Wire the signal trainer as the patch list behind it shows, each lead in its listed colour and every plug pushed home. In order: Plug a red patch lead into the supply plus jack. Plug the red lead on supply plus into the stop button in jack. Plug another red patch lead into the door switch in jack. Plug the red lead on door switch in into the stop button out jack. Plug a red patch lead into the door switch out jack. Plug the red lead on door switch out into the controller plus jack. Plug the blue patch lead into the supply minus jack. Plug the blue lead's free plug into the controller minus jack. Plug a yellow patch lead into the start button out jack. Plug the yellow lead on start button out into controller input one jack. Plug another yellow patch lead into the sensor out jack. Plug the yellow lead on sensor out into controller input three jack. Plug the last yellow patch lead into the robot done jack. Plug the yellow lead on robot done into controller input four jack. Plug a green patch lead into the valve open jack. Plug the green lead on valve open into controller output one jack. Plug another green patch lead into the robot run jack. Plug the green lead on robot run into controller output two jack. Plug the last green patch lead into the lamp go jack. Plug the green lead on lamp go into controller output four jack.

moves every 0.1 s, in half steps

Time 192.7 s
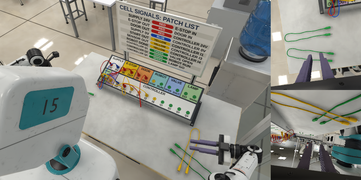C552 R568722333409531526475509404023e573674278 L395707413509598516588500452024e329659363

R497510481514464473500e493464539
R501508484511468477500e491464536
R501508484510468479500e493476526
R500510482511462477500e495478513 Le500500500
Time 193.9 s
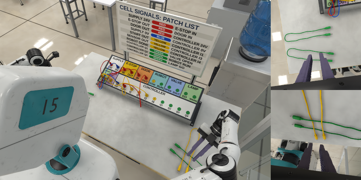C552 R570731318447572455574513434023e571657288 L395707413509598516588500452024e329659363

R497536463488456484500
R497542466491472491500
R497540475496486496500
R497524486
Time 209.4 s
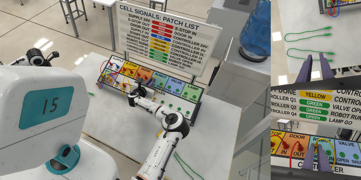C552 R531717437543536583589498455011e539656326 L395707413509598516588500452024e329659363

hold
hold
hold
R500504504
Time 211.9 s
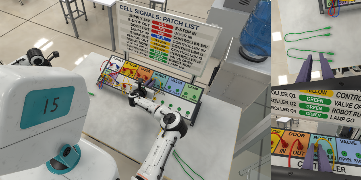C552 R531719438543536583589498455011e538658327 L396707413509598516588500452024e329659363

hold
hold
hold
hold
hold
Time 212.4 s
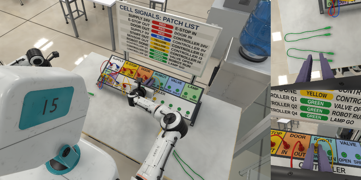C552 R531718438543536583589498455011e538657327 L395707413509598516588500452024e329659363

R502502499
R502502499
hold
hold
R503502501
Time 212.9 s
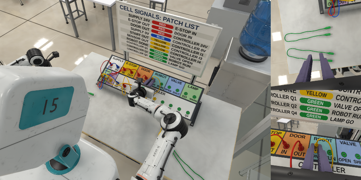C552 R531718438543536583589498455011e538657327 L395707413509598516588500452024e329659363

R504502500
R505506502
R504508503
R503512505
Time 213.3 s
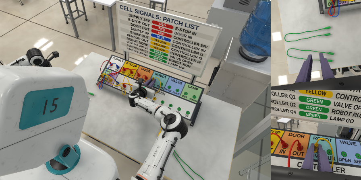C552 R532719438543536583589498455011e538658327 L395707413509598516588500452024e329659363

R503514505
R503514505
hold
hold
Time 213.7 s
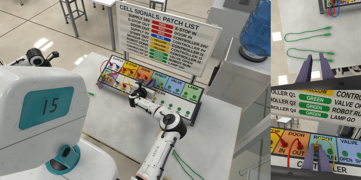C552 R532721439543536583589498455011e538660328 L395707413509598516588500452024e329659363

hold
hold
R505512506
R507522510
R510534515
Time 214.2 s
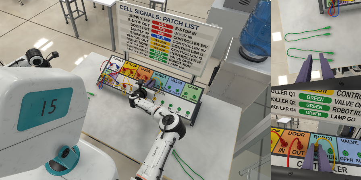C552 R533722439543535583589499455011e537661328 L395706413509598517588500452024e329659363

R510544520
R511542517
R510538515
R507522510e496492502
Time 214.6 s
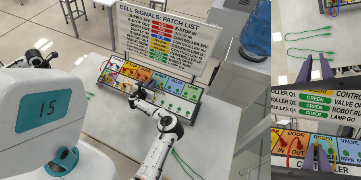C552 R533722440544532584589498454011e536663328 L395706413509598517588500452024e329659363

R505506506
R504502504
hold
hold
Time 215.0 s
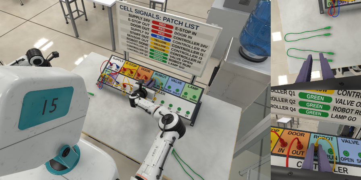C552 R533722440543535583589498455011e537660328 L395707413509598516588500452024e329659363

hold
R503502505500502500515
R503502505500502500512
R503502505498500501500
hold
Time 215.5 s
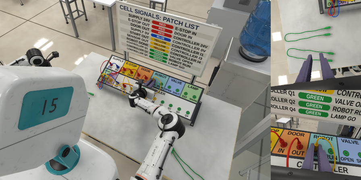C552 R533722440543535583589498454017e536661328 L395707413509598516588500452024e329659363

hold
hold
R497498495
R488488475
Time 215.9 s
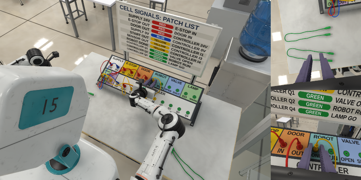C552 R533722440543536583589498454023e537660328 L395707413509598516588500452024e329659363

R477474453
R464464435498500501500
R459462422495500503500
R477476413479500508500e531444467
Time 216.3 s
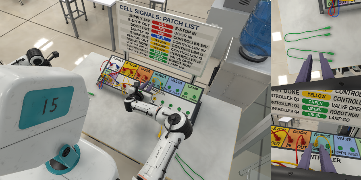C552 R526716426542537582589499455023e542653324 L395707413509598516588500452024e329659363

R498496410463500516500e540438454
R508508416454498520500e540444449
R512514425451498522500
R515516430450498525500
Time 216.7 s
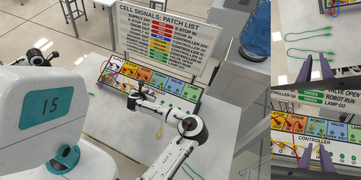C552 R527716408535566567590497457023e550641314 L395707413509598516588500452024e329659363

R513516431450498525500
R517518431449498523500
R522520431449498523500
R525524434452496524500
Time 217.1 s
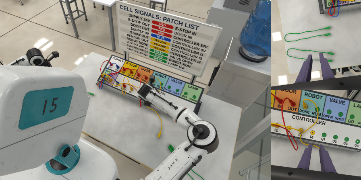C552 R530720392520591537591497459023e555639307 L395707413509598516588500452024e329659363

R526526436452496524500
R524526437451498522500
R520528437451498522500e496526515
R518532437451498522500e491532522
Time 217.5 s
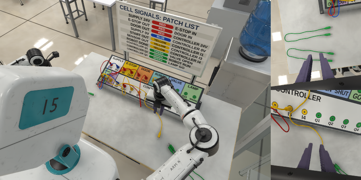C552 R536726377502600502593499462023e557645308 L395707413509598516588500452024e329659363

R518536437452496521500e487540529
R516546437457496521500e489546528
R513556440461498517500
R506558454476500510500
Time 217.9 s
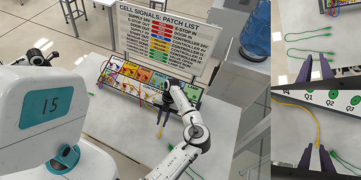C552 R539735363487594469593502464023e555655313 L396707413509598516588500452024e329659363

R498550474
R498526487
R501508497500500500500
hold
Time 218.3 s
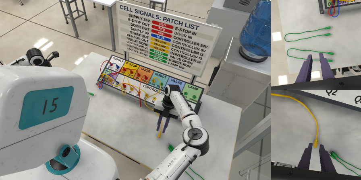C552 R539742360485593465593502464023e556659313 L395707413509598516588500452024e329659363

R498500501
R499502498
R499516494497498499500
R496532488
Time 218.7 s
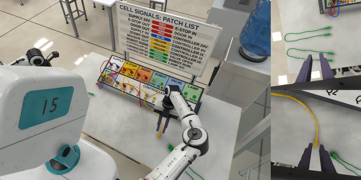C552 R539743359485592464594501465023e556660313 L395707413509598516588500452024e329659363

R495536489498500501500
R497530495e499512503
R499518498e497504504
hold
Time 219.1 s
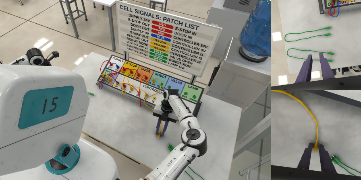C552 R538750358485592463594501465023e555663313 L395707413509598516588500452024e329659363

hold
hold
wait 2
R500500500500500500477
hold
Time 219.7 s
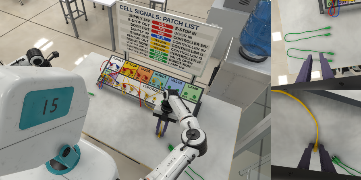C552 R538750358485592464594501465023e555663313 L395707413509598516588500452024e329659363

hold
hold
hold
hold
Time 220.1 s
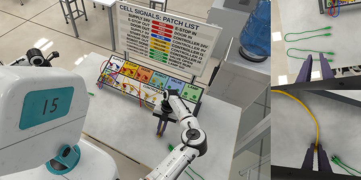C552 R538750358485592464594501465011e555663313 L395707413509598516588500452024e329659363

R501486502
R501458506
R495436513509500496500
R492428520525500488500e523438462
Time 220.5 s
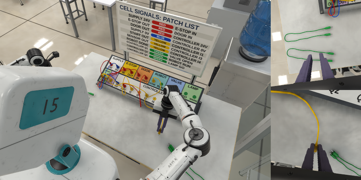C552 R537740360488594469594501465011e556658312 L395707414509598516588500452024e329659363

R490434525539502481500e530430447
R491448527546502480500e529440441
R492460529548502479500e524452444
R495464531548502479500
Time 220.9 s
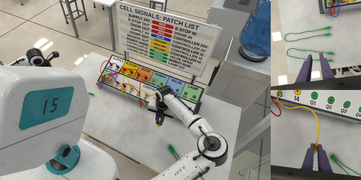C552 R536729366504600504593498463011e562645300 L395707413509598516588500452024e329659363

R494466534548502479500
R493470535548502479500
R490472538549502478500
R489472541549502478500
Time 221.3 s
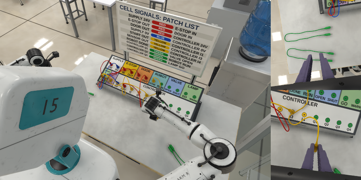C552 R534723375520590540592497461011e564640293 L395707413509598516588500452024e329659363

R491474540548502479500
R492478542549502478500
R493482544548502476500
R493482548548502476500e483526546
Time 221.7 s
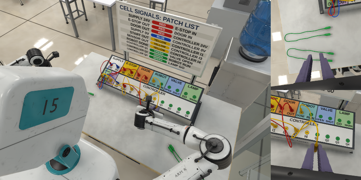C552 R533718385535565568591496458011e563642297 L395707413509598516588500452024e329659363

R495484549551502477500e479538553
R494488547551500477500
R495490549551502477500
R494494552551502477500
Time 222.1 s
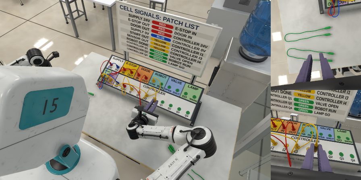C552 R532715396544529585589497455011e558652309 L396707413509598516588500452024e329659363

R494508556548500479500e468600549
R496530560544500481500e470630530
R502544550530500485500e475620512
R506546535513500491500e484580499
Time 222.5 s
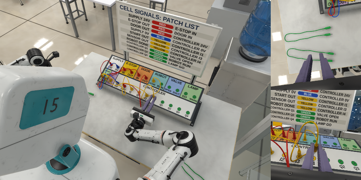C552 R532722408547499588588498453011e551676317 L396707414509598516588500452024e329659363

R506532521
R503514510
hold
hold
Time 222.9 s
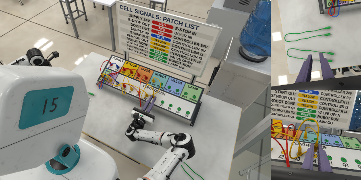C552 R532725410546498589589498454011e550681317 L395707413509598516588500452024e329659363

hold
R503504501
R505508502
R504512504
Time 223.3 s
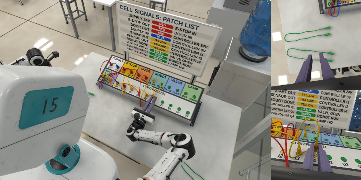C552 R533726410546498589589498454011e550682316 L395707413509598516588500452024e329659363

R503514505
R503518505
R503524505
R508538512
